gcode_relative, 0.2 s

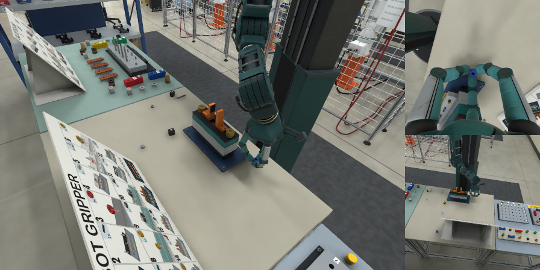R 96 255 56, 6 10 -99, 90 44 10, 12, tips 0 -15 151, 14 8 151, -11 6 150. Base. Camera 330 658 551, -13 -72 -68, -99 15 4

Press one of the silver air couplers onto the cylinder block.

G91 G1 X-0.8 Y-1.8 Z-20.6 A-0.3 B0.2 C0.2 S0.0
